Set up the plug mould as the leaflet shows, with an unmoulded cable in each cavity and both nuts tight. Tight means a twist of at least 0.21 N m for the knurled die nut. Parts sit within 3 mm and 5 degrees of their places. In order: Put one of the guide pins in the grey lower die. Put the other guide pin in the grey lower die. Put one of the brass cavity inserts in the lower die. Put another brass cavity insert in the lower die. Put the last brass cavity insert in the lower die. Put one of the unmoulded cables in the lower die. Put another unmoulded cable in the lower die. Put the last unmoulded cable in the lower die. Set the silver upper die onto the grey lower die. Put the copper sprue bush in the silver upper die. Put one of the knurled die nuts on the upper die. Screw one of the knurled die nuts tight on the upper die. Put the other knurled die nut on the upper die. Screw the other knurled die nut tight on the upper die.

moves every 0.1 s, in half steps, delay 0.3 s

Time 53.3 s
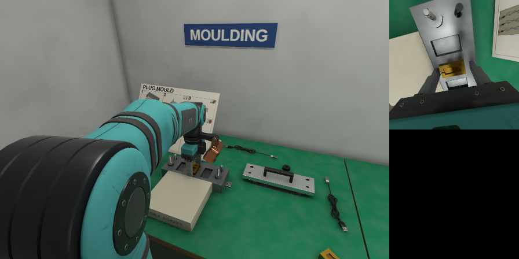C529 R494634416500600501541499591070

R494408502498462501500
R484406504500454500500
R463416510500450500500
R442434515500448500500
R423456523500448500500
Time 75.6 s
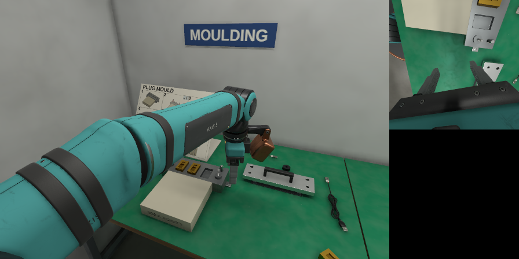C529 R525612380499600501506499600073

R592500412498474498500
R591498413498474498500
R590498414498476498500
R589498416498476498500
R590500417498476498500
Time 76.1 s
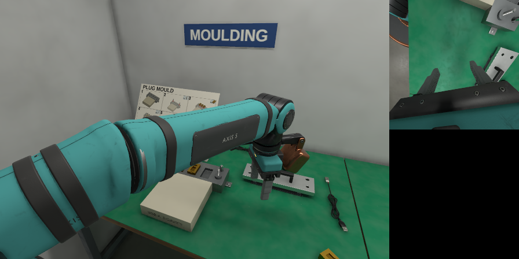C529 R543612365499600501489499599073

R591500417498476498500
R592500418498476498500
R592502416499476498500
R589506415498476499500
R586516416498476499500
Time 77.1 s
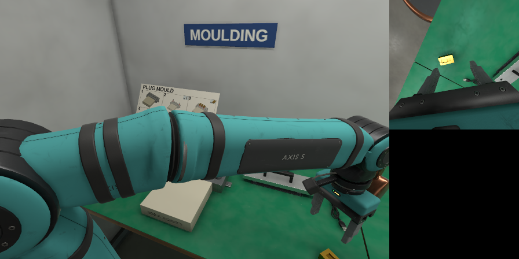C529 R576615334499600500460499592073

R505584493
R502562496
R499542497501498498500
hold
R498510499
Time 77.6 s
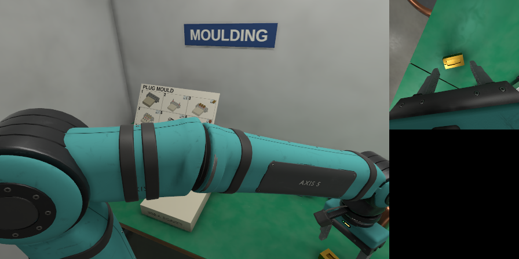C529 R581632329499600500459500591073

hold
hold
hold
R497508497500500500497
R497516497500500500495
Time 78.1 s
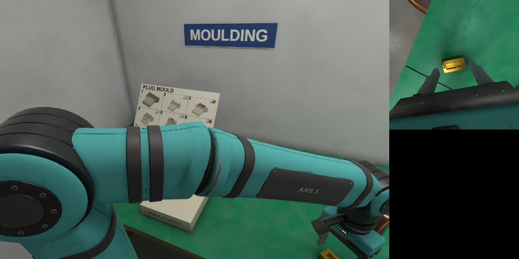C529 R581637329500600500459500591073

R497524497
R497526497
R497520497
hold
hold
hold
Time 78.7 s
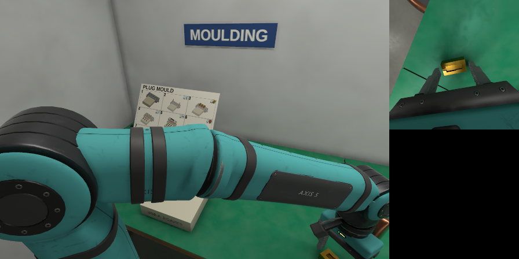C529 R581641329500600500459500591068

hold
R498498499500500500460
R498498499500500500460
R498498499500500500460
R499498497500500500490
R499498497500500500490
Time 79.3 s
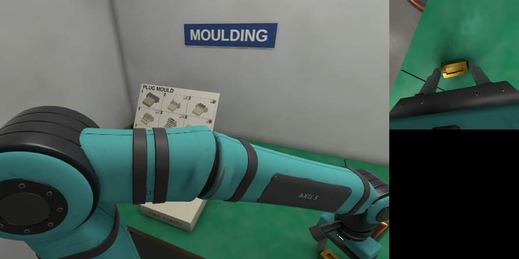C529 R581642329500600500459500591058

R499498497500500500490
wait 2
R498492499
R498482499
R498464499
R499444497
R499424497
R498406499501502498500
R494394504500506500500
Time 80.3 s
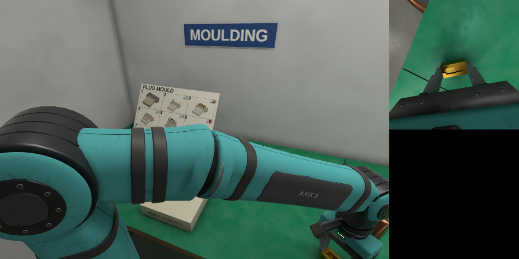C529 R581638329500600500459500591056

R487390509500510500500
R474400524500516500500
R459414539500520500500
R443440557502522501500
R432462569502524501500
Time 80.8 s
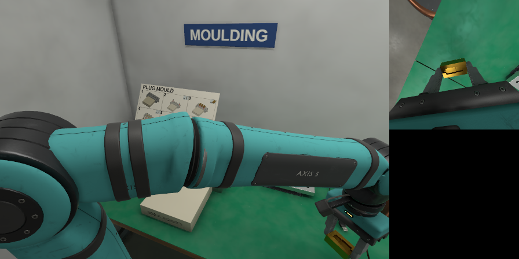C529 R580620330500600500463500593056

R426482576502524501500
R424492579502524501500
R421496579500524500500
R422496580502526500500
R421496580502526500500
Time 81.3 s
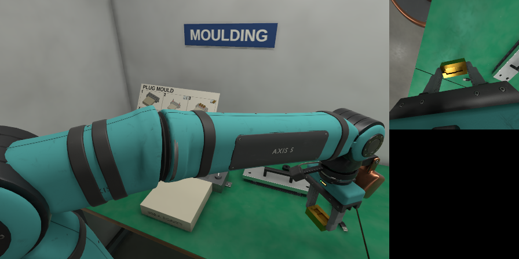C529 R570612342500600500476500597056

R422498581502526500500
R421498581502524502500
R420498581502524502500
R421498582502524502500
R422498580500524500500
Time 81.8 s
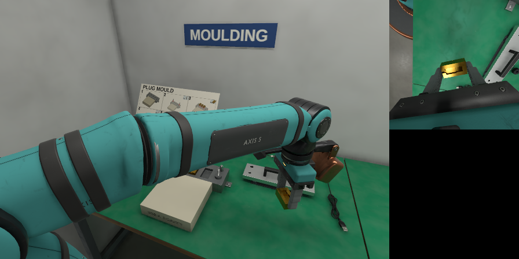C529 R555612357501600500493500600056

R424498580500524500500
R423498581502524500500
R424498582502526502500
R424498580502526502500
R422498581502526502500
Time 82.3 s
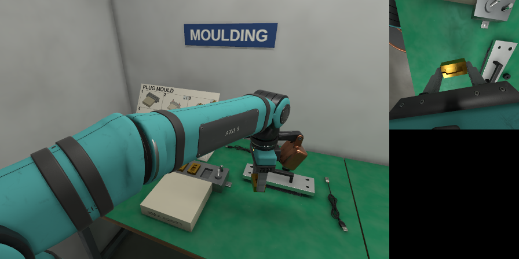C529 R539612374501600499510501599056

R423498582500524502500
R423498582500524502500
R423498583500524502500
R423498582502524499500
R421500581502524499500
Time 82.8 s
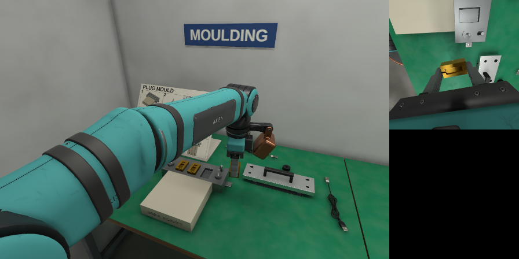C529 R526612389500600500525500597056

R423512578503518501500
R429528572501512502500
R448552552
R466572532
R482578514
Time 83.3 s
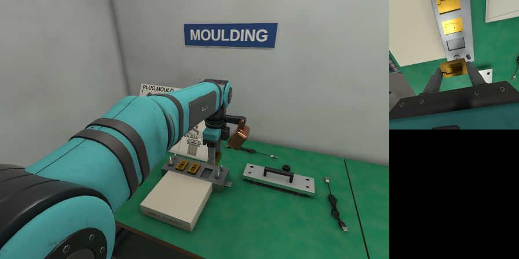C529 R510614405501600500540500592056

R494572505
R498556501
R500538500
R499520498
R499508498
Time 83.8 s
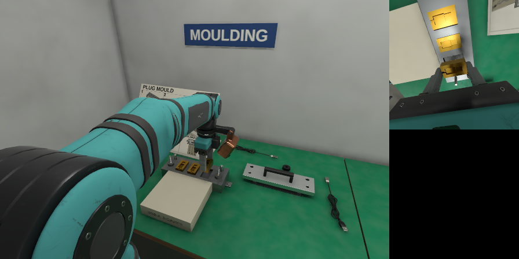C529 R506626410500600500541500591056

hold
hold
hold
hold
R499498498
R499500498
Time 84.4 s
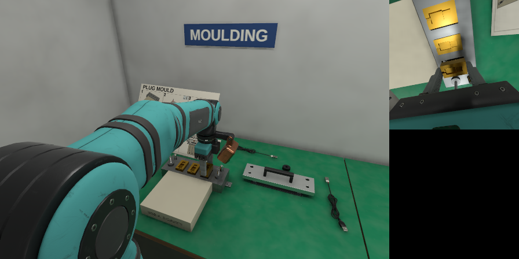C529 R506630410500600500541500591056

R499504498
R499506498
R499508498
R499510498
R499510498
R499514498
R499518498
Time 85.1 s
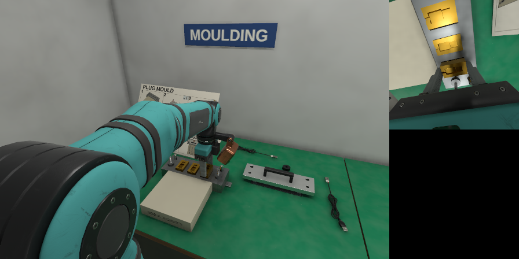C529 R506632410500600500541500591056

R499518498
R499510498
R499510498
R499512498
R499514498
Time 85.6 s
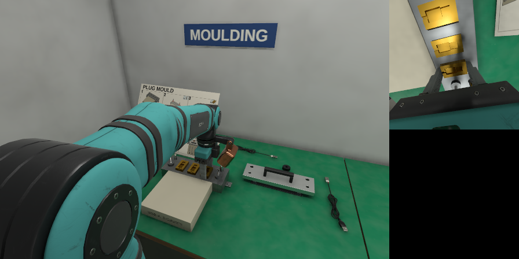C529 R506635410500600500541500591056

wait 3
R499512498
R499508498
R499504498
R499500498
R498496496
hold
R499494498
hold
R499494498
hold
R499494498
hold
hold
R499494498
R499492498
R499488498
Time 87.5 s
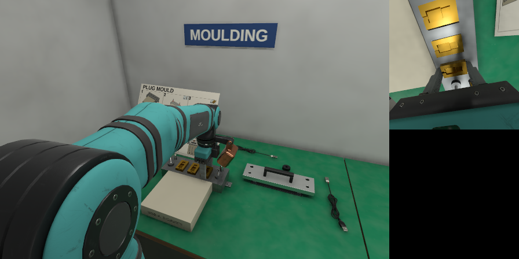C529 R505634410500600500541500591056

R499484498
R499480498
R500480500
R499482498
R499486498
hold
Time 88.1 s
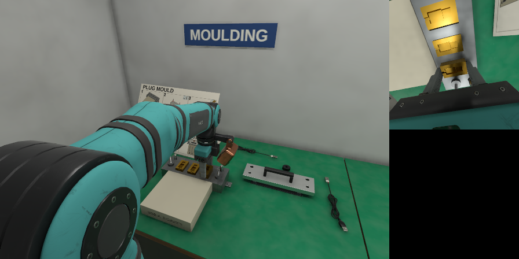C529 R505632410500600500541500591056

hold
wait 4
R499500498
R499504498
R499506498
R499508498
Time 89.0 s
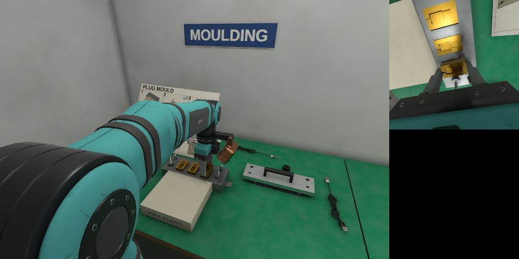C529 R505631410500600500541500591056

R499510498
R499512498
R499512498
R499512498
R499512498
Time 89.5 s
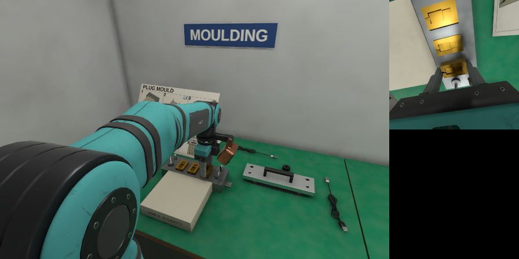C529 R505633410500600500541500591056

R500510500
R500512500
R499514498
hold
R499516498
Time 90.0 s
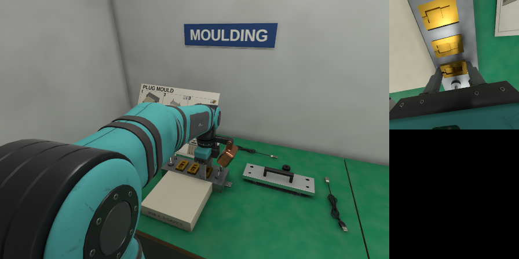C529 R505635410500600500541500591056

hold
hold
R499510498
R499504498
R499500498
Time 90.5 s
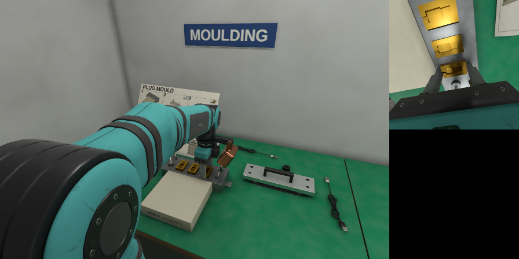C529 R505635410500600500541500591056

R499500498500500500514
R499498498500500500505
hold
hold
hold
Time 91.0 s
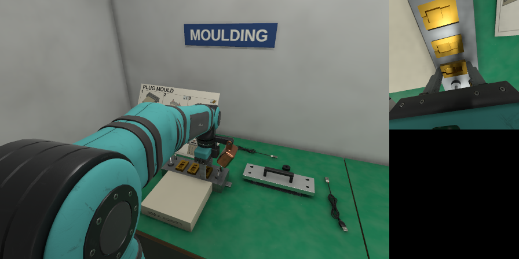C529 R505635410500600500541500591057

hold
R500492500
R500482500
R499464498
R499446498
R504426500
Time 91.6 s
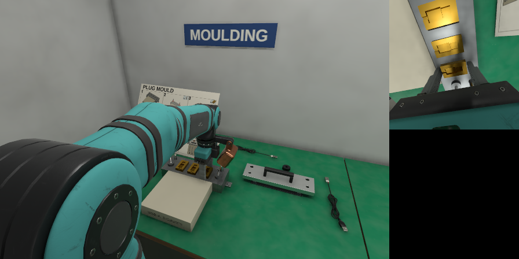C529 R505634410500600500541500591061

R514412507500500500494
R533414520500502500500
R555426535500502500489
R574450548
R587470555500502500494
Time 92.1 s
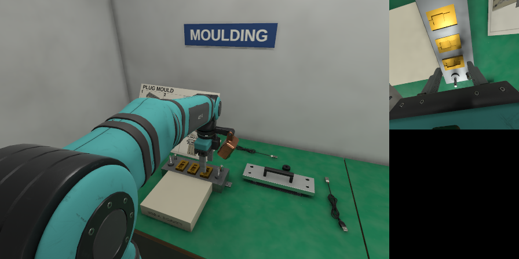C529 R506624410500600500541500591060

R591486560
R594494560500502500494
R594498560
R597498561502502499493
R597498561501504497500
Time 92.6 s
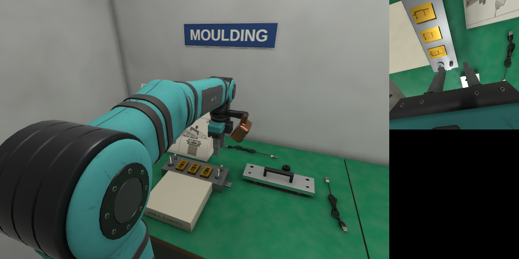C529 R519615419500600500542500591043

R597496560501504497495
R597498560
R596498560
R596498560500502500500
R594500561
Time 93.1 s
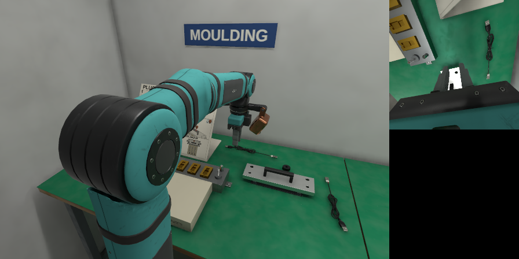C529 R540614432500600500544500590025

R594506560
R590516560502502499500
R579538550
R563562540
R538584526501502497500
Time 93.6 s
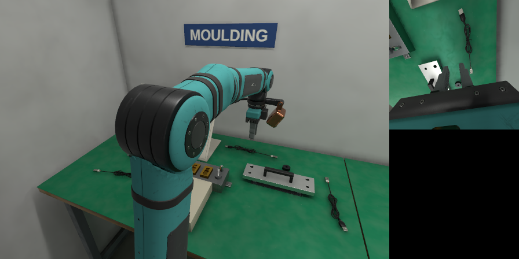C529 R558615444499600500545501590025

R521594514
R507590505
R503578501500502500500
R500558500
R499540498
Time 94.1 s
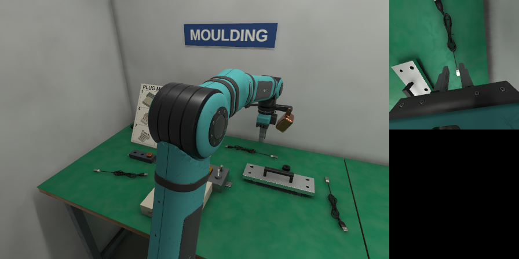C529 R568629451500600500546500589025

R499520498
R498508496
hold
hold
hold
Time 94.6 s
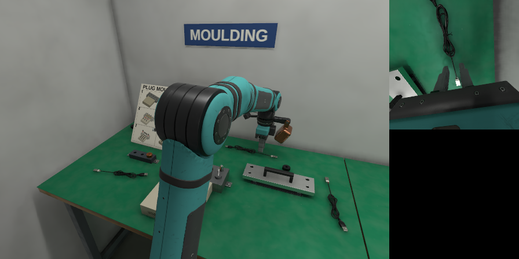C529 R569639451500600500546500589025

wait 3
R497496499
hold
hold
R496506497500500500496
R496518497500500500491
R496526497
R498530496
hold
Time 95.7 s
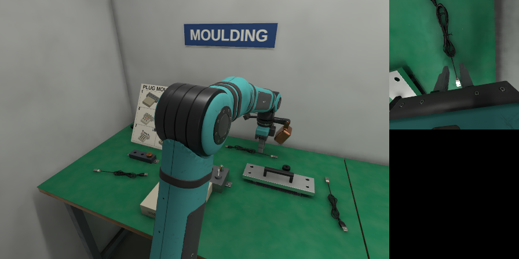C529 R569639451500600500546500589024

R498512496
hold
hold
hold
hold
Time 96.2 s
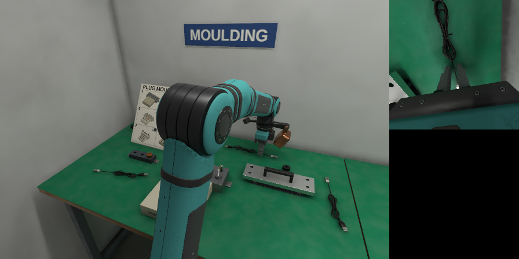C529 R568644451500600500546500589016

R499496498502502499484
hold
hold
R497498499500500500500
hold
hold
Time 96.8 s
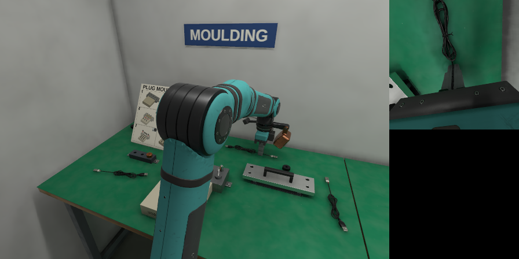C529 R568644451500600500547500588002

R499496498
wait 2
R497492499
R497486499
R497472499
R497462499
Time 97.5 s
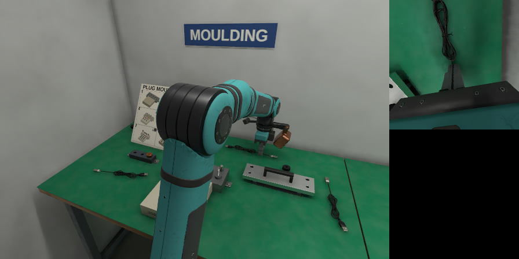C529 R568644451500600500547500588002

R499454498
R499452498
R499458498
R499468498
hold
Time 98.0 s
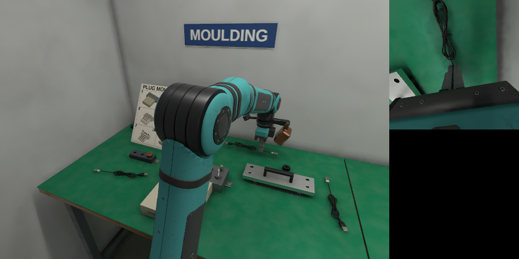C529 R568638451500600500547500588002

hold
R497494499
hold
hold
R498492496
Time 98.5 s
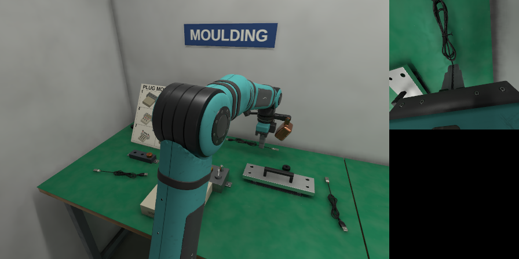C529 R568635451500600500547500588002

R498486496
R499476498
R499464498
R497450499
R496438497
R494430494
R492428489
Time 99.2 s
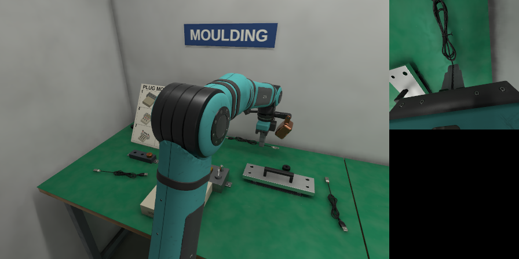C529 R568632451500600500547500588002

R485432476
R477440465
R470456452500496500500
R463472443500492500500
R461484439500482500500
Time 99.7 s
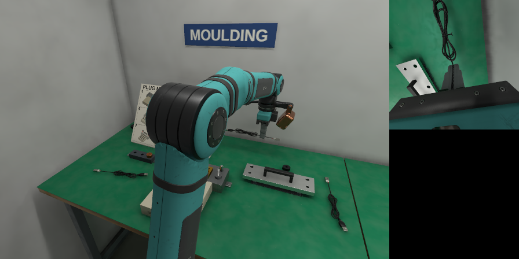C529 R567619449500600500547500588002

R458492436500472500500
R460494435500464500500
R459496435500460500500
R458496435500458500500
R458496434500458500500
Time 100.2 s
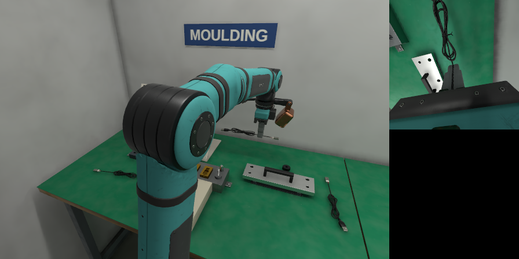C529 R561614440500600500540500592002

R456498435500458500500
R453498438500458500500
R450498442500458500500
R445498444500460500500
R443498447500460500500
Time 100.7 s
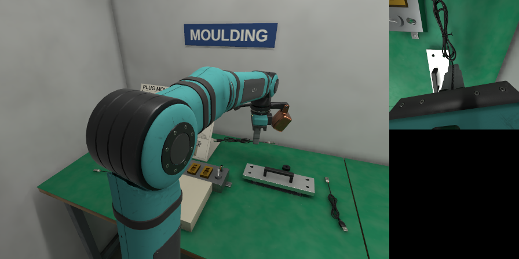C529 R553614426500600500511500599002

R439498452500458500500
R435498457500458500500
R433498462500458500500
R431498466500458500500
R429498469500458500500
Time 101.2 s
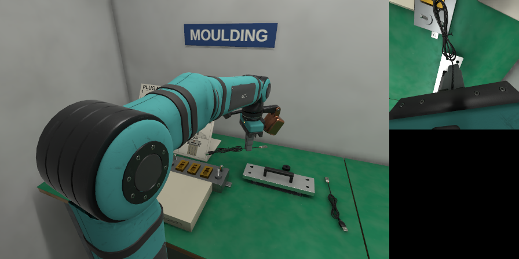C529 R542615416500600500483500599002

R429498473500458500500
R428498477500460500500
R426498480500460500500
R426498482499458502500
R426498484499458502500
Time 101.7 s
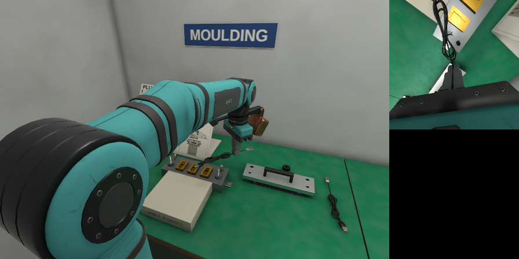C529 R531615411500600500459500591002

R426498485499458502500
R425496484500458500500
R425496484502458501500
R425496484501458501500
R425498485501460501500
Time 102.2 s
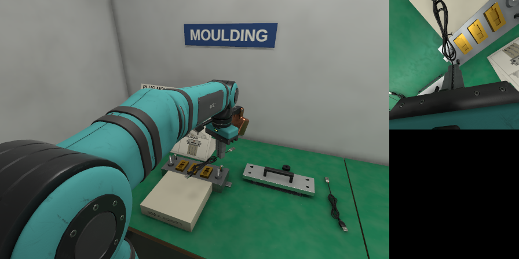C529 R517615408500600500435500576002

R423498486500460500500
R425500487500460500500
R426504487500466500500
R432512487501474502500
R442530488
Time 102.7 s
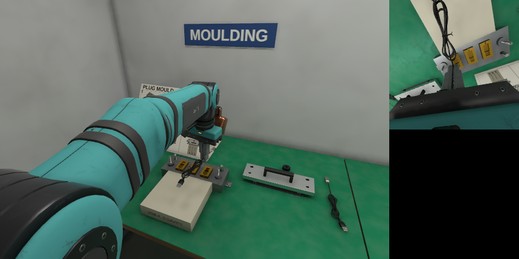C529 R501615405501600500416501553002

R455546491
R472558493
R485564496
R495560498
R499552498
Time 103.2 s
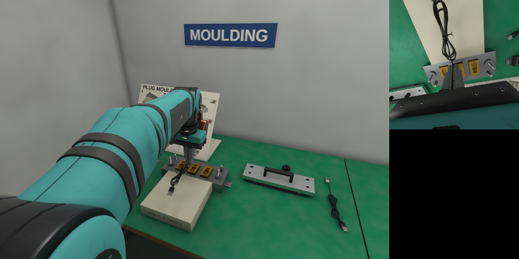C529 R490618403501600500409500541002

R501536497
R501524497
R499514498
R499506498
hold
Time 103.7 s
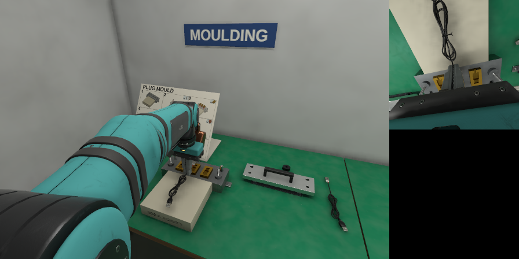C529 R488630403500600500409500541002

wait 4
R502498499
hold
hold
hold
R499500498
R501502497
R501504497
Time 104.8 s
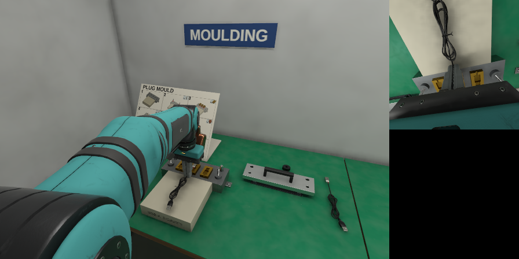C529 R488632403500600500409500541002

R501506497
R499508498
R499510498
R499510498
R499508498
R499508498
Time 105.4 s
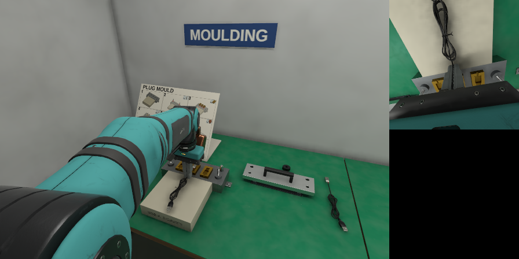C529 R488633403500600500409500541002

hold
R499510498
hold
hold
R499506498
R499504498
R499500498
R498498496
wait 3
R499496498
R499496498
hold
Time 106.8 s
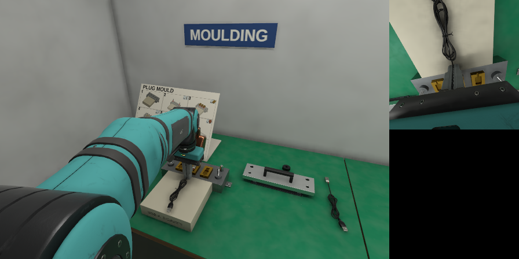C529 R488633403500600501409500541002

R499498498
R499500498
R499502498
R499502498
R499502498
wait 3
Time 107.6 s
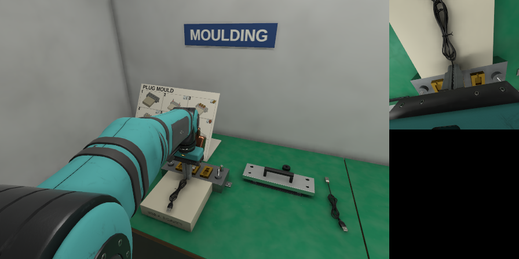C529 R488634403500600500409500541002

R499502498
R500506500
R500508500
R502508499
hold
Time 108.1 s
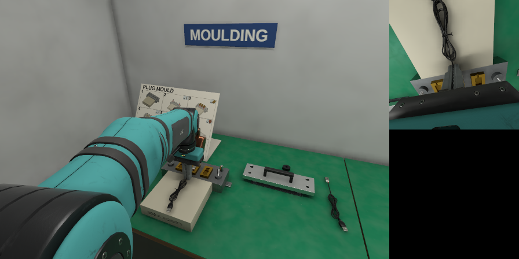C529 R488634403500600500409500541002

hold
R502506499
R502502499500500500514
hold
R500500500
R499500498
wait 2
